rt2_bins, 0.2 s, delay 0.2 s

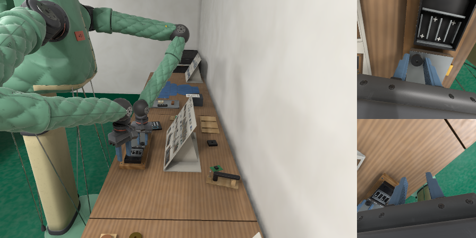R 396 -359 184, 0 0 -100, -54 -84 0, 40. L 425 -44 61, 0 0 -100, -100 6 0, 31. Base. Camera 603 -1183 745, 1 91 -42, 100 0 3

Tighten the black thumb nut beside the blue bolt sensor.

0 128 129 128 128 128 128 162 128 129 128 128 128 188 182 128 128 128
